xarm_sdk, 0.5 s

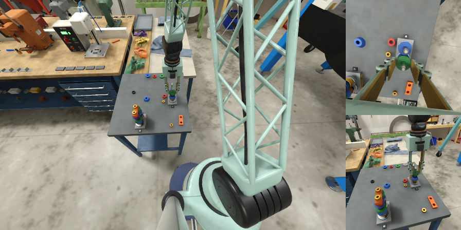R 651 179 141, 0 0 -100, 0 -100 0, 50. Camera 48 207 793, 51 -3 -86, -5 -100 0
arm.set_servo_cartesian([651.0, 179.2, 140.9, 179.9, 0.2, -0.1])
arm.set_gripper_position(242)

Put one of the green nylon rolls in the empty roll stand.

arm.set_servo_cartesian([650.8, 178.1, 115.7, 180.1, 0.0, -0.1])
arm.set_gripper_position(316)
